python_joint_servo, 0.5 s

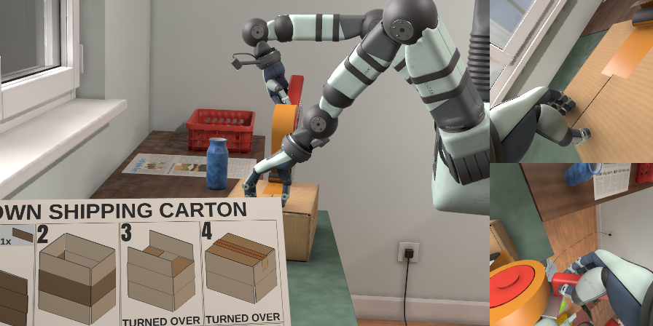R joints 140 -2 4 60 -15 -108 84, 482 -142 1025, -61 46 -64, 6 -79 -62, 16, tips 10 24 104, 17 52 105, 3 53 106, -11 55 103. L joints 156 22 25 131 32 8 -3, 462 182 876, 1 0 -100, -100 2 -1, 45, tips 13 -11 104, 17 -68 105, 4 -70 105, -11 -71 102. Torso joints 587. Base. Camera 207 1609 1274, 21 -95 -22, -97 -22 4
right.servo_j([2.442, -0.035, 0.070, 1.049, -0.266, -1.881, 1.471])
right.gripper.move(0.016)
right.move_thumb(0.010, 0.024, 0.104)
right.move_index(0.017, 0.052, 0.105)
right.move_middle(0.003, 0.053, 0.106)
right.move_ring(-0.011, 0.055, 0.103)
left.servo_j([2.723, 0.383, 0.438, 2.289, 0.557, 0.140, -0.046])
left.gripper.move(0.045)
left.move_thumb(0.013, -0.011, 0.104)
left.move_index(0.017, -0.068, 0.105)
left.move_middle(0.004, -0.070, 0.105)
left.move_ring(-0.011, -0.071, 0.102)
torso.move(0.587)
base.move(0.000, 0.000, 0.000)

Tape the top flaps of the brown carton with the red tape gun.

right.servo_j([2.441, -0.006, 0.051, 1.064, -0.286, -1.863, 1.448])
right.gripper.move(0.000)
right.move_thumb(0.023, 0.064, 0.081)
right.move_index(0.017, 0.027, 0.093)
right.move_middle(0.004, 0.039, 0.099)
right.move_ring(-0.010, 0.045, 0.099)
left.servo_j([2.715, 0.380, 0.437, 2.287, 0.556, 0.142, -0.046])
left.gripper.move(0.048)
left.move_thumb(0.013, -0.009, 0.104)
left.move_index(0.017, -0.070, 0.105)
left.move_ring(-0.011, -0.070, 0.102)
